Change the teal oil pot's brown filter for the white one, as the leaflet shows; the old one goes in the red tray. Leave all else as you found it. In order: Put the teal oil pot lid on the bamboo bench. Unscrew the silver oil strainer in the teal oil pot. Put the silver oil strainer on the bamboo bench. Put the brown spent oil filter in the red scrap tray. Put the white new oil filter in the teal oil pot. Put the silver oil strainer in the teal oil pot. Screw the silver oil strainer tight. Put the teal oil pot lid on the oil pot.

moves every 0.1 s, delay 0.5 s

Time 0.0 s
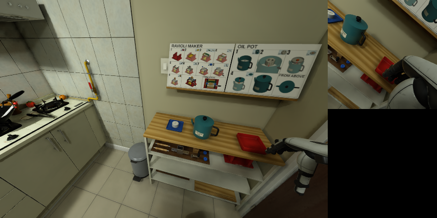C532 R620612315499600499518501598136t521485675i530648677m506649678r482650673l460647646e524540244

hold
Ri499500500m500497500
Ri497500500m500473498r500485502l500497502
Ri494500500m501438479r501441491l502469509
Ri493500499m502423446r502416458l509424494
Rm503444439r503429424l511413454
Rm502476456r501467433l506445432
Rm501495483r501494465l502484452
Rm500498491r501500492l499503479
Ri499501500m500500494r501500498l501501494
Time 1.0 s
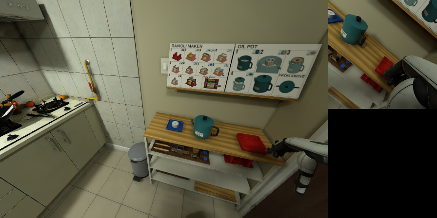C532 R620612315499600499518501598119t521485675i525648677m506601667r483609671l461627654e524540244

R496500508t500506501i499496500m500500495l501501495
R491499520t500511501i500490500
R486498532t500513501i500488500
R482498541t500513500i500489500
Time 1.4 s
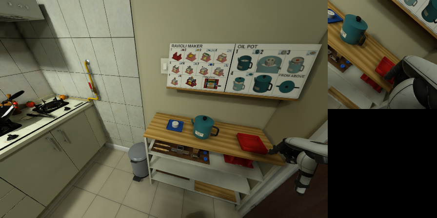C532 R620612315499600499518501598097t521484675i522643678m509562612r485557596l469554590e524540244

R480499545t500513500i500488500
R478499546502500499500t500513500i500488500
R478499546t500513500i500489500
R478498548503500500500t500512500i500488500
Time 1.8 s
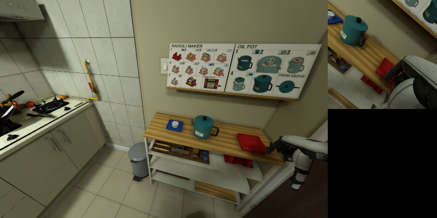C532 R618612321499600499518501598085t522493676i521635678m509562606r486557594l470555585e526540243

R479498548t500511500i500488500
R480498547t500510500i500488500
R480498546503500500500t500510500i500489500
R480499546t500509500i500494500
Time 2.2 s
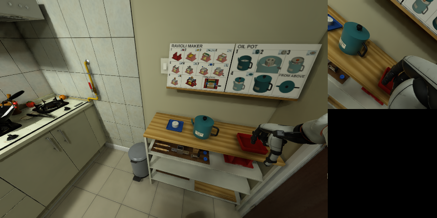C532 R609612341499600498518502598061t522509677i521620678m509562606r486557594l470555585e531539241

R479499546t500498500i500499500
R478498547503500499500t500505499i500491498m500500498r500501498l500500498
R479497545t500502500i500498500m500501500r500501500l501500500
R479498545t500505500m500500501
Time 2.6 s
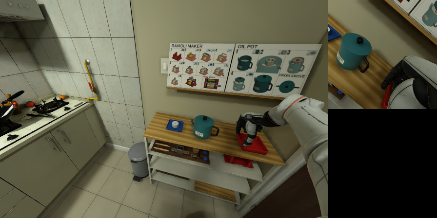C532 R600611362499600499518501598040t522523677i521606678m509562605r486557594l470555585e539538247

R481499541t500499500r500500501l500500501
R485499534t501509499i501490498m500500498r500500498l500500498
R490498522t500502500i499500500m500501500r500500499l500500499
R496499508t500505500i500495499m500500499
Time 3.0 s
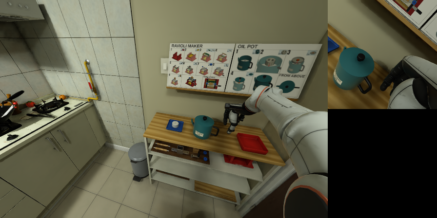C532 R592610380500600500518500598034t521526676i522601678m509562605r486557594l470555584e544538254

Rt499498501i499505501m500500502r500500501l500500501
hold
hold
hold
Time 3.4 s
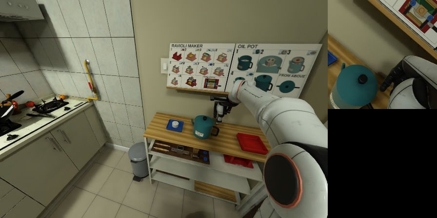C532 R583610399500600501518499598024t522534676i522596677m509562604r486557593l470555584e548540268

hold
R501498499
hold
hold
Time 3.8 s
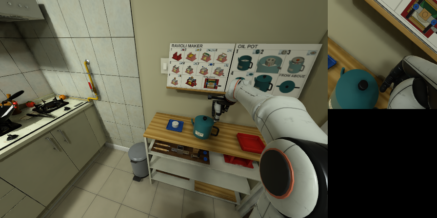C532 R582610401500600502518498598026t521533677i522599678m509562606r486557594l469555584e548539268

R498500500
R490503505
R481507511
R477509514
R476509514501500500500
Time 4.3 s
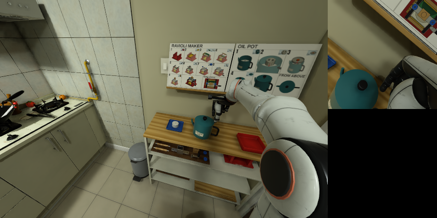C532 R583610401500600502518498598027t521533677i522600678m509562606r486557594l469555584e548539268

R483509510
R491509505
R497506501
hold
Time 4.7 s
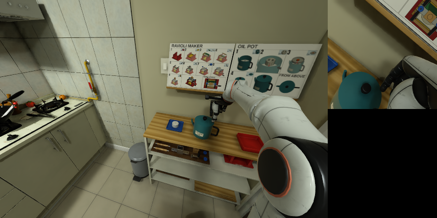C532 R577612404500600502518498598027t521533677i522600678m509562606r486557594l469555584e547540270

hold
Rt500504500i500497500
Rt500507500i500494500
hold
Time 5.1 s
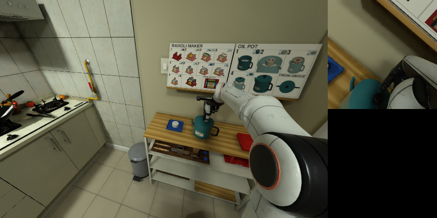C532 R571616408500600503518497598027t521533677i522600678m509562606r486557594l469555584e547540272

Rt500505500i500494500
Rt500505500i500494500
Rt500505500i500494500
Rt500505500i500494500
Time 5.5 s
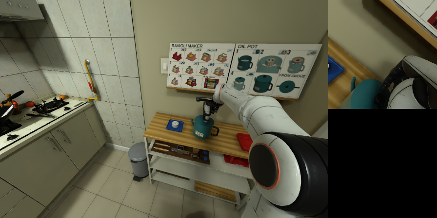C532 R571616408500600503518497598024t521535677i522599678m509562606r486557594l469555584e547540272

Rt500500499i500494500
Rt500504499i500495499m500500499l501500500
Rt500510497i501490496m500500496r500501497l501501497
Rt501518495i502486494m500499495r500500496l501501496
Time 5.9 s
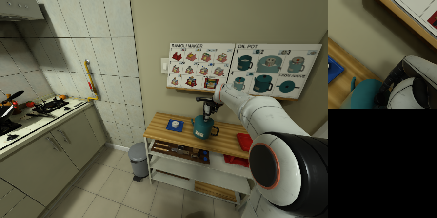C532 R571616408500600503518497598013t522542677i522591678m509562606r486557594l469555584e547540272

Ri502485495m500500495r500500496
R500498499t502517495m500500495r500500496l501501496
R500493499m500500495r500500496
R500489499m500500496r500501496l501501497
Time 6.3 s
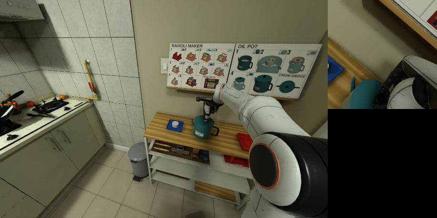C532 R571616408500600503518497598011t521542677i522587679m509562605r486557594l470556584e547540272

R500487499m500500496r500501496l500501497
R500488499m500500496r500501496l500501497
R500491499
Rt501516496m500500496r499501496l500501497
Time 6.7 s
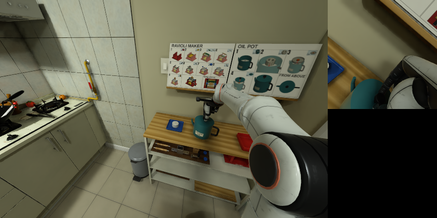C532 R571616408500600503518497598009t521545676i522587678m509562599r486557588l470557579e547540272

hold
Rm500501497r499502498
R503498499
R515496496i503484495m500502498r500502499l500500499
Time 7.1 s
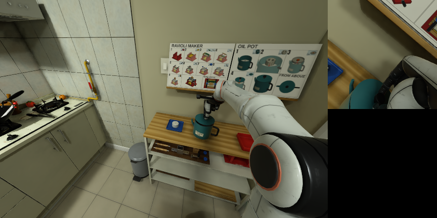C532 R571611408500600503518497598009t521545676i522587678m509562594r486558583l470558575e547540272

R529493492
R543492489500501501500
R550493488
R553497491500501500500
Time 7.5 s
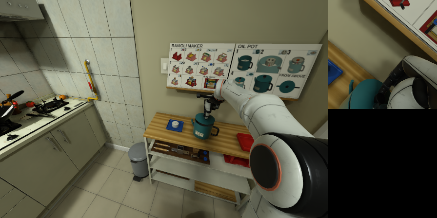C532 R571611408500600503518497598009t521545676i522587678m509563590r486559580l469559573e547540272

R551502495
R544510501
R535517506500502499500
R524526510
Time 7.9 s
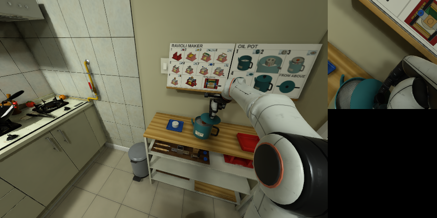C532 R582609406500600503519497598010t521545676i523587678m509564589r486561580l469559572e549540272

R515534512
R507544514500501499500
R500549513501502500500
R495547509
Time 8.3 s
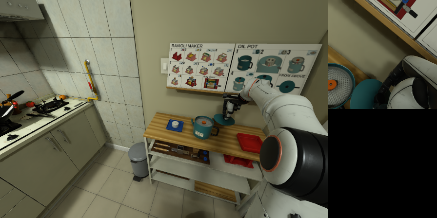C532 R606612404499600503520497598010t521545676i523587678m509564588r486561580l469559572e557544279

R494540504
R495527502
R497518500t502512497i501488497
R499508499t500504499i500496499
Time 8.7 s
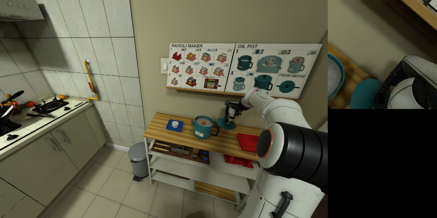C532 R612629410499600502522498598010t521545676i523587678m509564588r486561580l469559572e562548287

R499501499t500499500i500501500
Rt500499500i500501500
Rt500498500i500502500
Rt500498500i500502500
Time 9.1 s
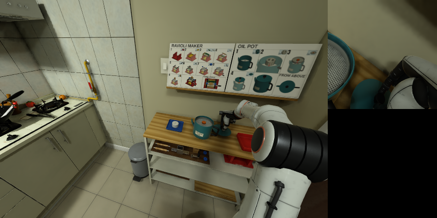C532 R611645412499600503522498597010t521545676i523587678m509564588r486561580l469559572e563550290

Rt500494500i500506500m500499502r500499502l500499502
Rt500492500i499509500m500496506r500496505
Rm500498510r500497509l501497507
Rr500499506l501499504
Rm500500505r500500504l501498508
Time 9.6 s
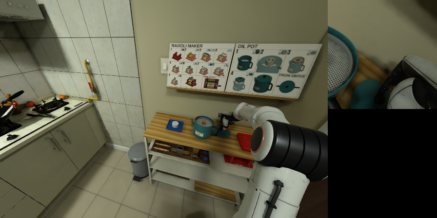C532 R610646412499600503523497597014t521542677i522590678m509564588r486561580l469559572e563550290

Rm499500503r500500503l501499506
Rm499500503
Rm500500503r500500503
Rm500500503r500500503l501500501
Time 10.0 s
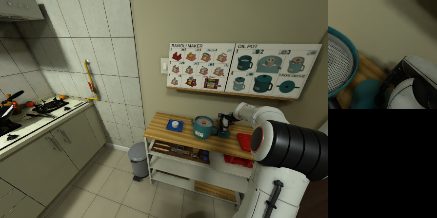C532 R610646412499600503523497597025t521535677i521599678m509562598r486557587l469557578e563550290

Rm500500503r500500503
Rm500500503
R499497499m500501503
R497486499
R492473499t501497500i500501499
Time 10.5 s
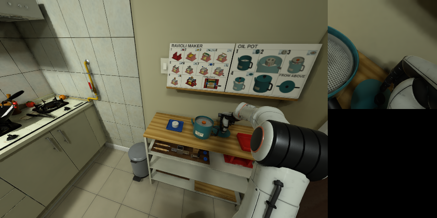C532 R610646412499600503523497597025t521534677i521600679m509561601r486557591l470556584e563550290

R484463497500499499500t501492500i500507499
R476461495i500507500
R471459494500499500500
R469460492t500498500
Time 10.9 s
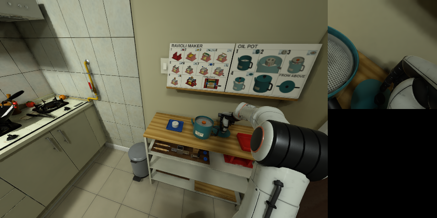C532 R610645412499600503523497597025t521534677i521600679m509561605r486557593l470556584e562549289

R466466492499498501500
R463473493
R459485496499498500500
R455494499
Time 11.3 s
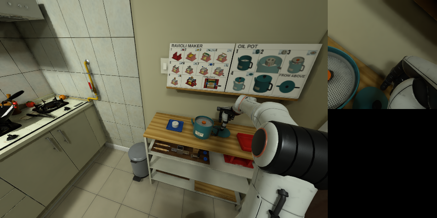C532 R604632411500600504522496598035t522528677i521605678m509562606r486557593l470556584e558546284

R459501501
R468503501
R482501500500499501500
hold
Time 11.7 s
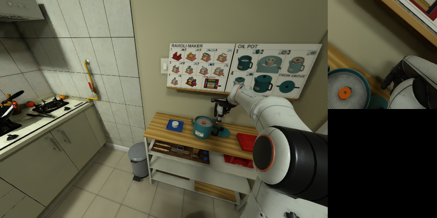C532 R587616408500600504520496598037t522526677i521607678m509562606r486557593l470556584e550541275

hold
hold
Ri500501500
Rt521508501i500516500m499499506r500499502
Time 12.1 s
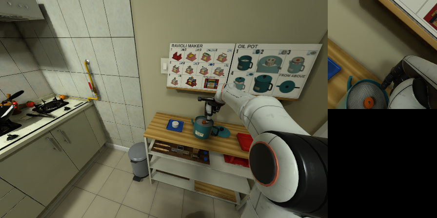C532 R571616409501600503519497598037t522526677i521607678m509562606r486557593l470556584e547541273

Rt558539490i500550492m498513543r499500524l501497507
Rt573569467i510575476m496573572r494538569l495509540
Rt551590444i513571466m498637544r489611566l481556563
Rt496590436i512542473m499634498r490639522l467607535
